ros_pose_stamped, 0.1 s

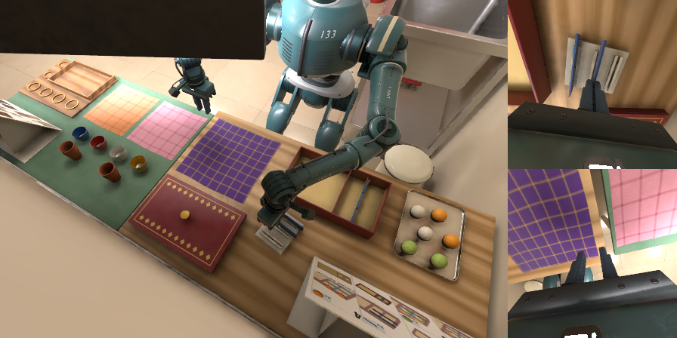R 382 -265 122, 0 0 -100, 0 -100 0, 26. L 608 155 60, 0 1 -100, 99 -16 0, 2. Base. Camera 860 268 785, -44 -31 -85, -51 86 -5
right_pose: {position: {x: 0.3821, y: -0.2652, z: 0.1216}, orientation: {x: 1.000, y: 0.000, z: 0.000, w: 0.001}}
right_gripper: {position: 0.0262}
left_pose: {position: {x: 0.6084, y: 0.1547, z: 0.0599}, orientation: {x: -0.762, y: -0.648, z: -0.004, w: 0.003}}
left_gripper: {position: 0.0021}
base: {forward: 0.0000, left: 0.0000, turn_left: 0.000}

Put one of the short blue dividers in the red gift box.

left_pose: {position: {x: 0.6001, y: 0.1630, z: 0.0979}, orientation: {x: -0.762, y: -0.648, z: -0.004, w: 0.003}}
left_gripper: {position: 0.0000}
